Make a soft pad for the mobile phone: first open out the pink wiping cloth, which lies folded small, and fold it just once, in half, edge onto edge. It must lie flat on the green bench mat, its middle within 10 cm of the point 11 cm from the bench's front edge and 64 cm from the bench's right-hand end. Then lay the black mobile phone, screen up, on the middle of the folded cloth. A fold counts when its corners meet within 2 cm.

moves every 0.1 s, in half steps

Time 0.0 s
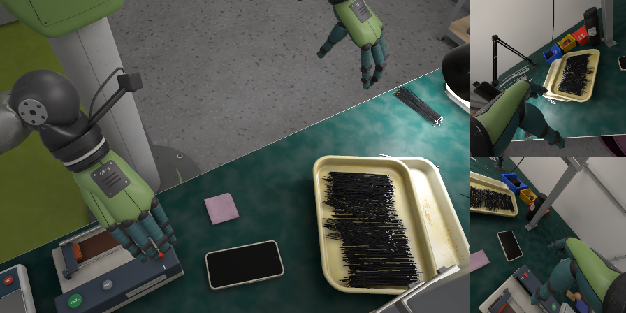C557 R467629306500600500571500429096t515488623i521606624m504606625r487607622l472604602e370609310 L560628388500600500429499571096t515512623i521394624m504394625r487393622l472396602e531616481

hold
R509508509500502500500
R522522525502508499500
R538540542503512501500
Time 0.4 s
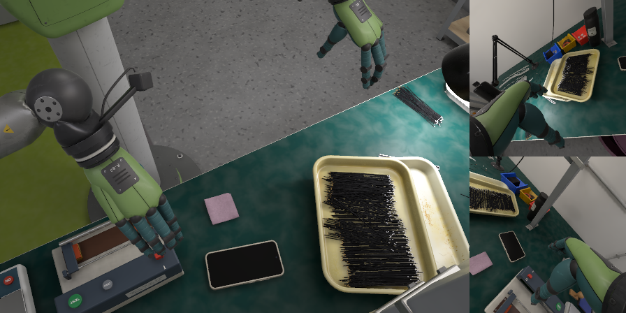C557 R470632310500600501568501426096t515488623i521606624m504606625r487607622l472604602e373611311 L560628388500600501429499571096t515512623i521394624m504394625r487393622l472396602e531616481

R551554556503516501500
R559560564504520500500
R560562567504520500500
R560564567504520500500
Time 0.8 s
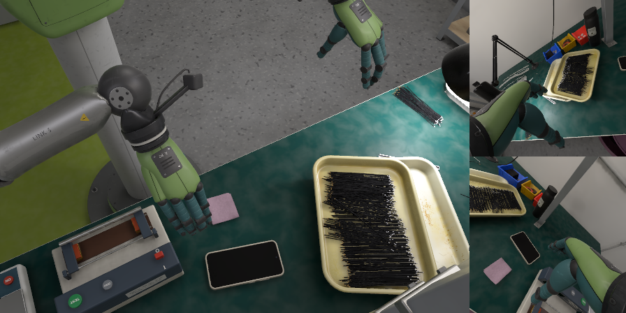C557 R483645323500600504557504418096t515488623i521606624m504606625r487607622l472604602e388620318 L560628388500600501429499571096t515512623i521394624m504394625r487393622l472396602e531616481

R559564564504520498500e570534544
R554572559504516498500e559532544
R547582552502512499500e544534546
R536594541502508499500e528536544
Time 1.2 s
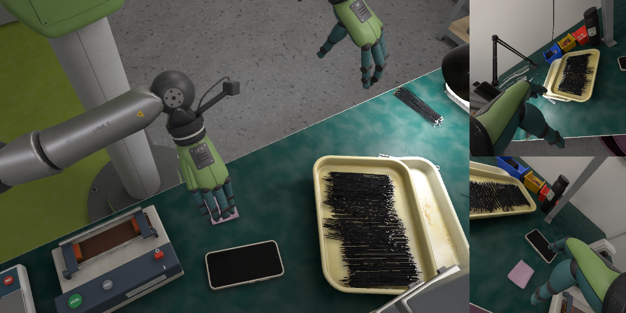C557 R494662335501600506547505412096t515488623i521606624m504606625r487607622l472604602e401628327 L560628388500600501429499571096t515512623i521394624m504394625r487393622l472396602e531616481

R523600527500504500500e510534537
R514600518e501530532
R511596515e500528530
R509576509e499522522
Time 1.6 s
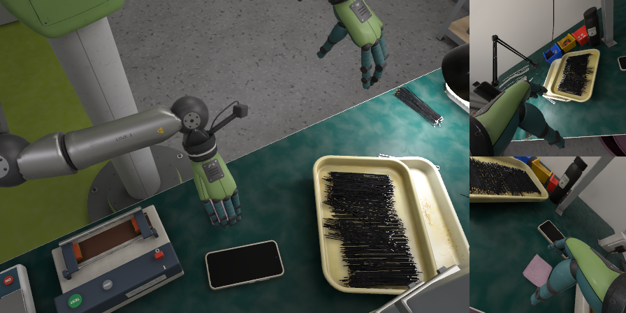C557 R497683339500600506546506411096t515488623i521606624m504606625r487607622l472604602e403634335 L560628388500600501429499571096t515512623i521394624m504394625r487393622l472396602e531616481

R502552505
R500526500
R500510500
hold
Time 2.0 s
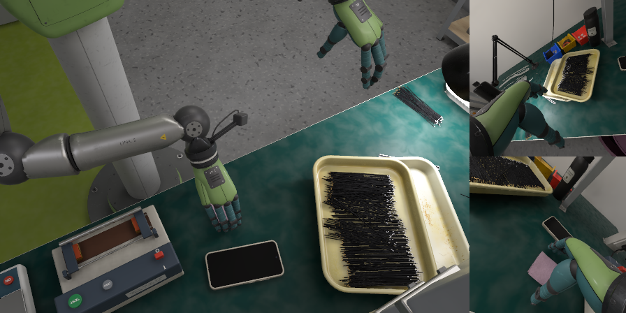C557 R498688340501600506546505412096t515488623i521606624m504606625r487607622l472604602e402636337 L560628388500600500429499571096t515512623i521394624m504394625r487393622l472396602e531616481

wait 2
R498502501
R498506501
R500510500
R500512500
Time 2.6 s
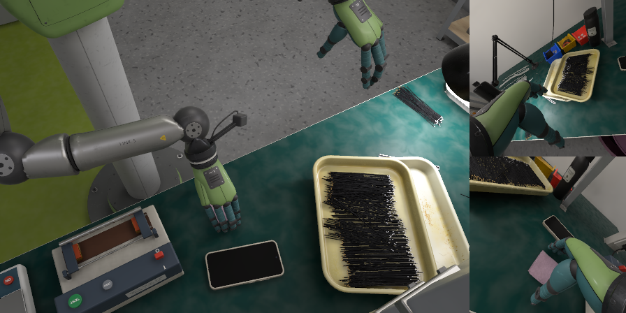C557 R497689340501600506546505412096t515488623i521606624m504606625r487607622l472604602e402637338 L560628388500600500429499571096t515512623i521394624m504394625r487393622l472396602e531616481

R500512500
R500512500
R500500500
hold
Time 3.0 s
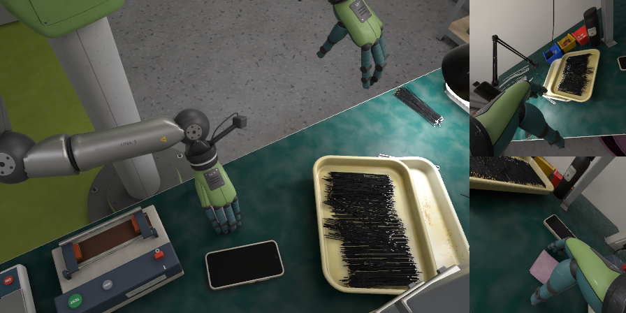C557 R497691340501600506546505411096t515488623i521606624m504606625r487607622l472604602e402637338 L560628388500600500429499571096t515512623i521394624m504394625r487393622l472396602e531616481

hold
hold
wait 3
R494500507
R489502516
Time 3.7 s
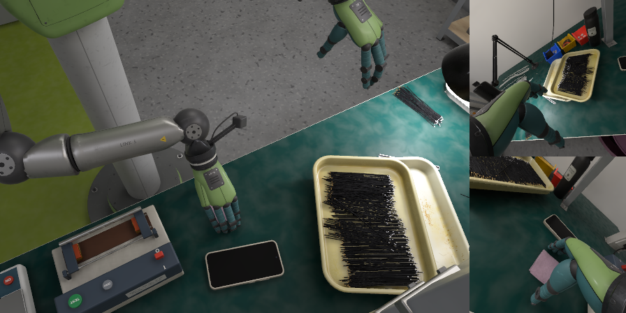C557 R497691340501600506546505412096t515488623i521606624m504606625r487607622l472604602e402637338 L560628388500600500429499571096t515512623i521394624m504394625r487393622l472396602e531616481

R484502524
R481502532502500499500
R479500538
R479500538
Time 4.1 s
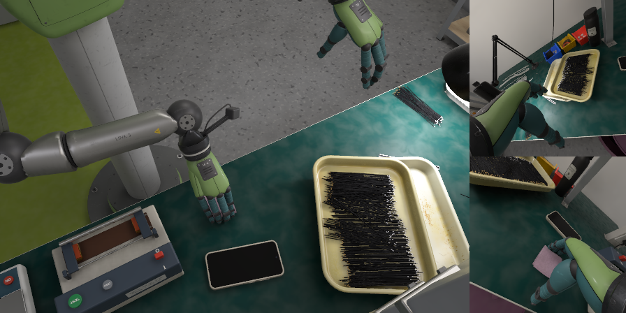C557 R493691347501600507546505412096t515488623i521606624m504607625r487607622l472604602e399640340 L560628388500600500429499571096t515512623i521394624m504394625r487393622l472396602e531616481

R481502537
R480502535
R481500537e493506505
R481500537
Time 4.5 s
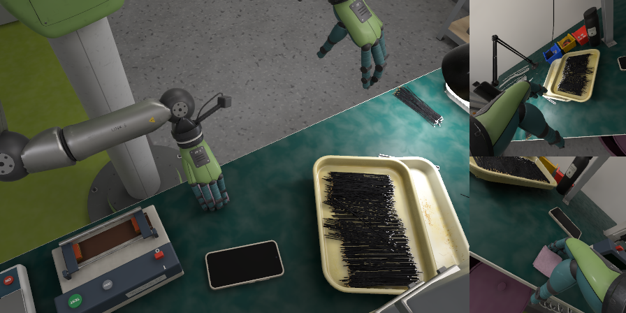C557 R490691354501600507546505412096t515488623i521606624m504608625r487607622l472604602e397642342 L560628388500600500429499571096t515512623i521394624m504394625r487393622l472396602e531616481

R484500529
R488500523m500498500
R494500511m500499500
hold
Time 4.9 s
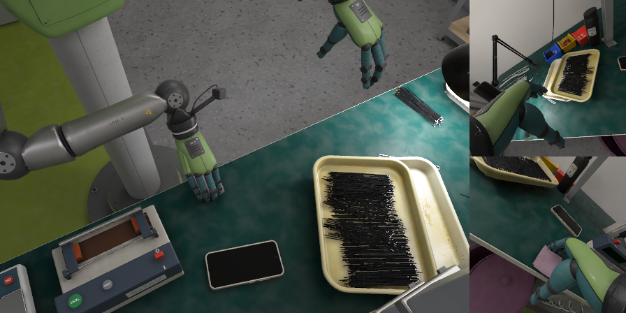C557 R487691359501600507546505412096t515488623i521606624m504606625r487607622l472604602e396643343 L560628388500600500429499571096t515512623i521394624m504394625r487393622l472396602e531616481

hold
R494492496
R487484490
R483480486497498497500
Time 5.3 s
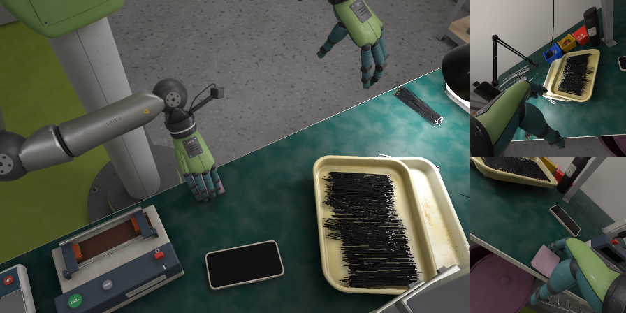C557 R485689359501600507546506412096t515488623i521606624m504606625r487607622l472604602e395643342 L560628388500600500429499571096t515512623i521394624m504394625r487393622l472396602e531616481

R481480487494498492500
R483486492490496483500
R487494499486496473500
R488498503484496468500e456504493
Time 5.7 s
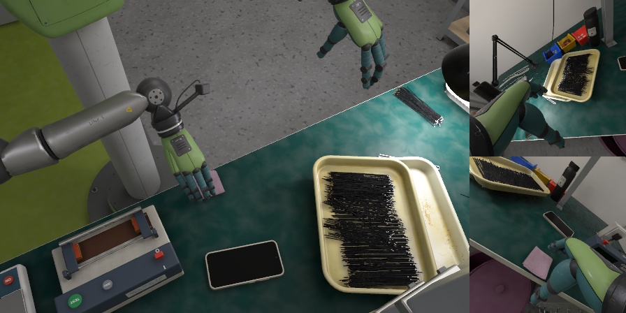C557 R482686357510599501549496413096t515488623i521606624m504606625r487607622l472604602e387643340 L560628388500600500429499571096t515512623i521394624m504394625r487393622l472396602e531616481

R489500505484494468500
R489500505484494468500
R488500503484494468500
R488500503484494468500
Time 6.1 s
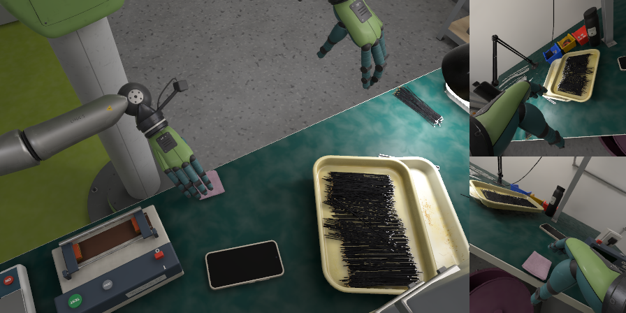C557 R481685357534594490548473417096t515488623i521606624m504606625r487607622l472604602e377644339 L560628388500600500429499571096t515512623i521394624m504394625r487393622l472396602e531616481

R490500502484494468500
R491500504484496468500e471502504
R489502505484496470500
R491502504487494475500
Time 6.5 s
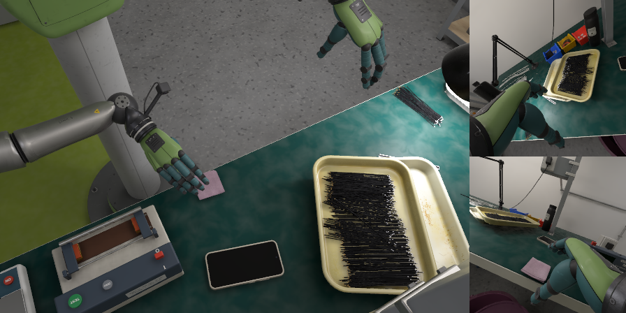C557 R479685358558579480542450424096t515488623i521606624m504606625r487607622l472604602e371645340 L560628388500600500429499571096t515512623i521394624m504394625r487393622l472396602e531616481

R493502503491496480500
R496502502495498489500
R500500500
hold
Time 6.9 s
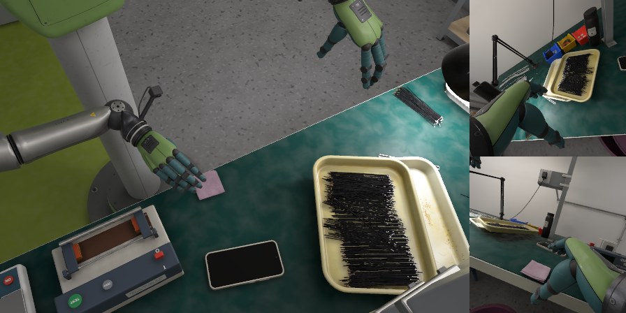C557 R478685358565573477539443428096t515488623i521606624m504606625r487607622l472604602e368645341 L560628388500600500429499571096t515512623i521394624m504394625r487393622l472396602e531616481

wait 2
Ri499500500m500493500r500499500
Ri497500500m500467495r500480501l501492504
Ri495500500m501445473r501448487l503463506
Rm502451457r502438457l507439486
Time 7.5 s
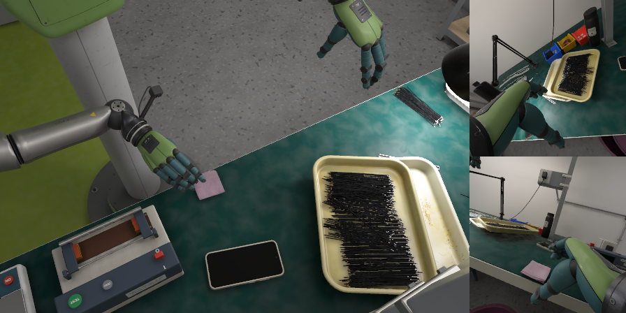C557 R479685358565573477539443428084t515488623i518605624m504569617r488580621l473590608e368645341 L560628388500600500429499571096t515512623i521394624m504394625r487393622l472396602e531616481

Ri497500500m502474461r502460448l506448460
Rr502488463l504476456
Rm500498493r501499488l501496475
Rm500500495r500500498
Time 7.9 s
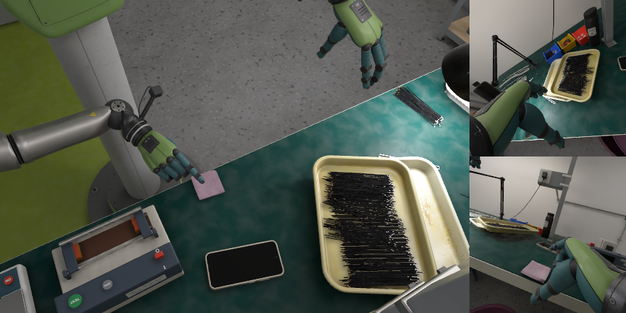C557 R479685358565573477539443428071t515488623i515605624m506543578r490540570l479538566e368645341 L560628388500600500429499571096t515512623i521394624m504394625r487393622l472396602e531616481

Rt501508502i506498501r500501497l500500496
Ri507493502l500501497
Ri505482504
Ri504481503
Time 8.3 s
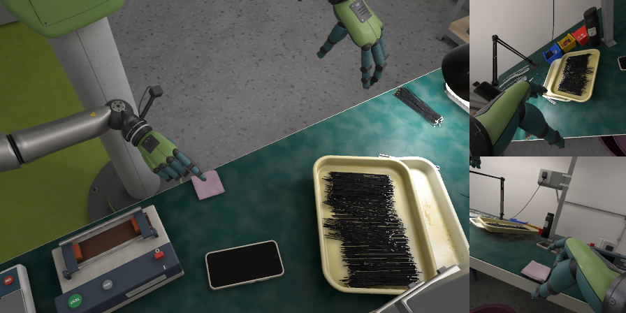C557 R479685358565573477539443428062t516495625i521600626m506544574r490541567l479539561e368645341 L560628388500600500429499571096t515512623i521394624m504394625r487393622l472396602e531616481

Ri502482502
Ri500484500
Ri499485500
Ri499486499
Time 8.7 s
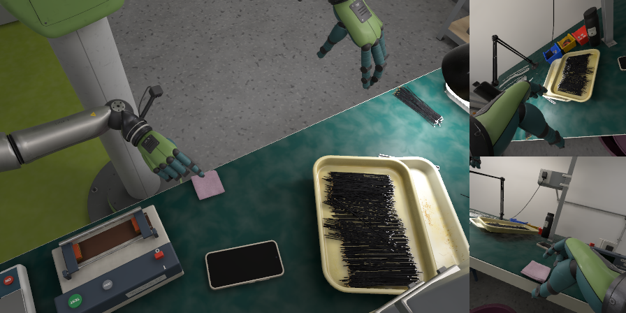C557 R479685358565573477539443428049t516496625i523575628m506544574r490541566l479539560e368645341 L560628388500600500429499571096t515512623i521394624m504394625r487393622l472396602e531616481

Ri499487498
Ri498486497
Ri499490498
hold
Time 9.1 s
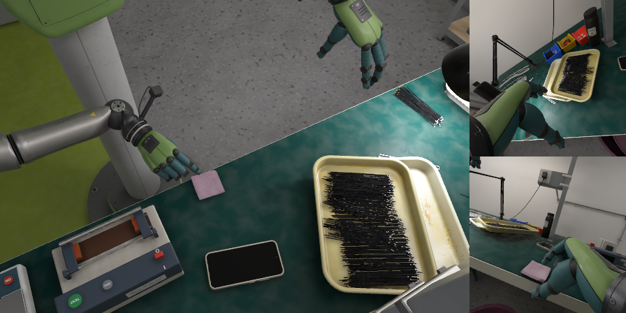C557 R479685358565573477539443428040t516496625i521558626m506544574r490541566l479539560e368645341 L560628388500600500429499571096t515512623i521394624m504394625r487393622l472396602e531616481

hold
R506510489503500501500
R513522479504500500500
R513528479504500500500
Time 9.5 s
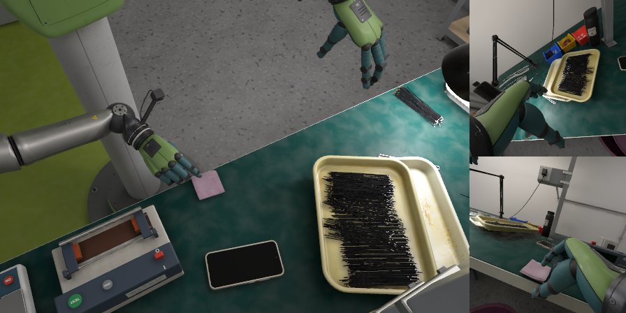C557 R480687356565573479539444427038t516496625i521554625m506544574r490541566l479539560e369645341 L560628388500600500429499571096t515512623i521394624m504394625r487393622l472396602e531616481

R508532483
R505526491503502501500e509500500
R501518497
R500508500
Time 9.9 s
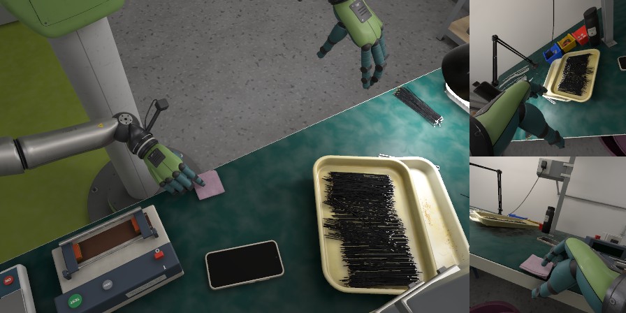C557 R481692354564574479538446425038t516496625i521554625m506544574r490541566l479539560e371645341 L560628388500600501429499571096t515512623i521394624m504394625r487393622l472396602e531616481

hold
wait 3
R500502500
hold
R503502501
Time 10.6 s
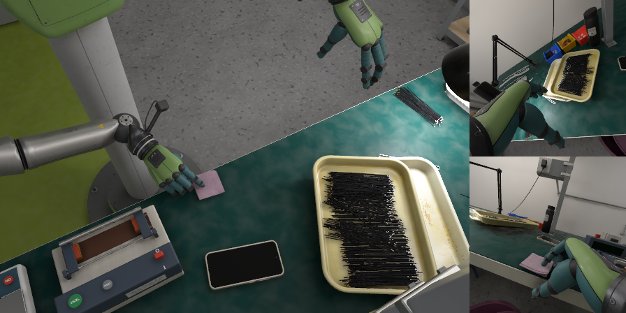C557 R481693354564574479539446425038t516496625i521554625m506544574r490541566l479539560e371645341 L560628388500600500429499571096t515512623i521394624m504394625r487393622l472396602e531616481

hold
R500502500
hold
hold
hold
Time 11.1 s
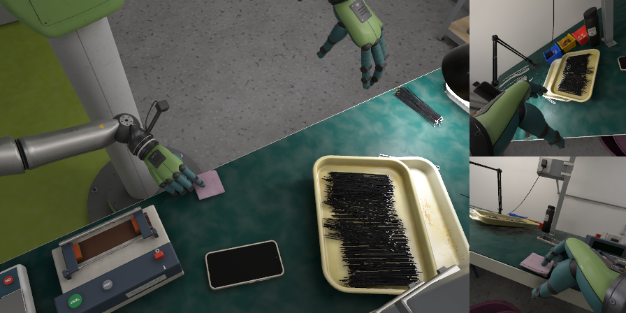C557 R481693354564574479539446425038t516496625i521554625m506544574r490541566l479539560e371646342 L560628388500600500429499571096t515512623i521394624m504394625r487393622l472396602e531616481

R499500503495500498500t499503499i495497500l500500499
R498502505491498495500
R497502508491498495500t499503500i497496500
R494504507489500496500t499505500i500494499
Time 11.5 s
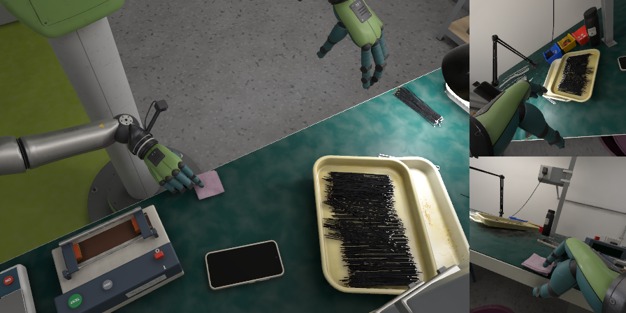C557 R481693355566571477538441428035t515499624i516555626m506544574r490541566l479539560e371646343 L560628388500600500429499571096t515512623i521394624m504394625r487393622l472396602e531616481

R494506507489502496500t500505500i501497499
R494506507491500495500i500498499
R494506507491500495500t500505500
R494504507489500496500t500506500
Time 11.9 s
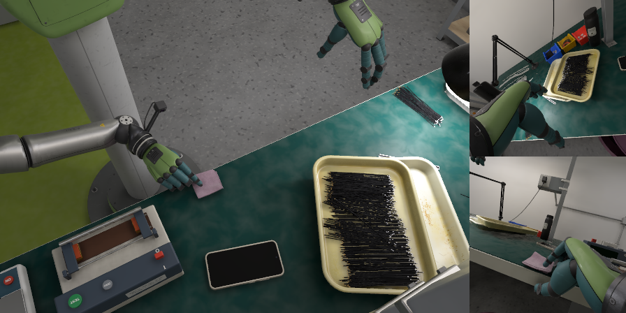C557 R480693356569566470535434434029t515506625i516555626m506544574r490541566l479539560e371647345 L560628388500600500429499571096t515512623i521394624m504394625r487393622l472396602e531616481

R495504509489500496500t500507500
R497504508489500496500t500507500
R497504508490500493500t500508500
R497504508490500493500t500508500
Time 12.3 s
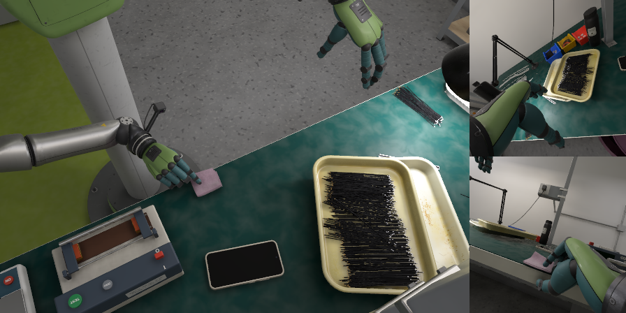C557 R479694357572560465532427439020t515515625i516555626m506544574r490541566l479539560e372649347 L560628388500600500429499571096t515512623i521394624m504394625r487393622l472396602e531616481

R496504506489500496500t500508500
R494504507489500496500t500508500
R494504507489500494500t500505499i501494498
R496504506489500494500t500509499i502488497m500500498r500500498l500500498
